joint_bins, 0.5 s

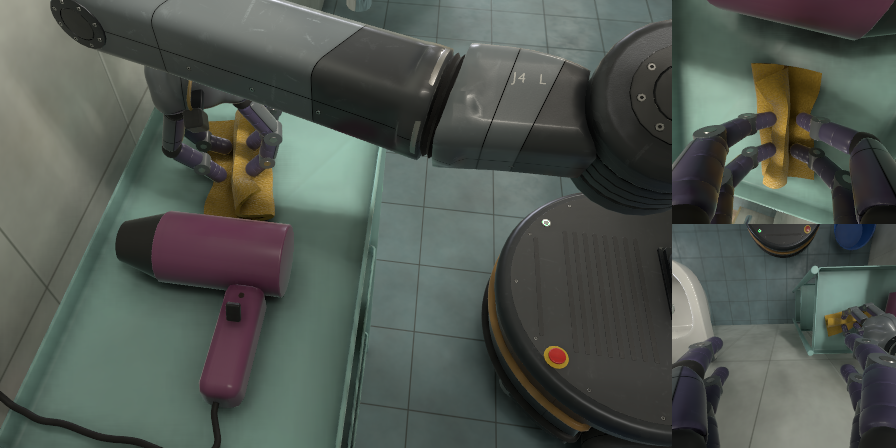R joints 109 13 -94 66 107 -98 -37, 730 -11 1100, 0 0 -100, 0 100 0, 151, tips 22 -87 176, 22 87 176, -22 87 176, -22 -87 176. L joints 68 30 -60 51 -112 100 28, 733 229 825, -14 -3 -99, 97 22 -14, 23, tips 22 24 173, 22 -19 172, -22 -19 172, -22 18 172. Torso joints 571. Camera 538 698 1356, 9 -58 -81, -99 -15 -1

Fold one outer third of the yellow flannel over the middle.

128 128 128 127 128 128 128 255 128 128 128 128 128 128 128 128 128 128 128 128 131 122 127 116 128 130 123 65 128 135 130 128 118 131 128 118 131 128 139 132 128
